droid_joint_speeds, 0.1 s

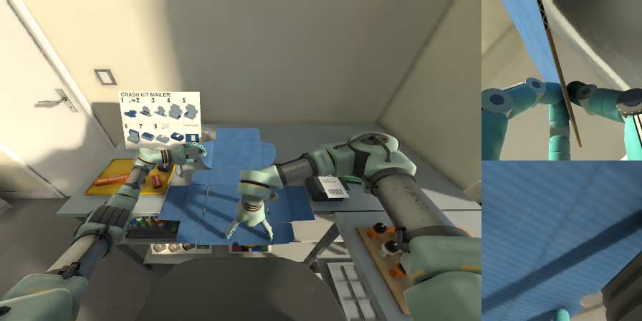R joints 87 18 -106 120 -132 91 77, 378 -27 859, 6 3 -100, -100 1 -6, 142, tips 0 -84 146, 71 42 146, -71 41 147. L joints 49 24 -21 49 -96 76 67, 701 173 926, 46 -86 -22, 7 29 -95, 1, tips 0 12 145, 8 -2 142, -3 -4 142. Torso joints 368. Base. Head 0 42. Camera 106 0 1410, 74 0 -67, 0 -100 0

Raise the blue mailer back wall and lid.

[0.02, 0.01, 0.03, -0.03, 0.08, 0.01, -0.05, 0.05, 0.000, 0.000, 0.000, 0.000, 0.000, 0.000, 0.000, 0.000, 0.000, -0.04, 0.00, 0.00, 0.07, 0.03, 0.04, -0.10, 0.99, 0.000, -0.017, -0.003, -0.010, 0.002, 0.003, 0.016, 0.001, 0.001, 0.000, 0.000, 0.000, 0.00, 0.00, 0.00]
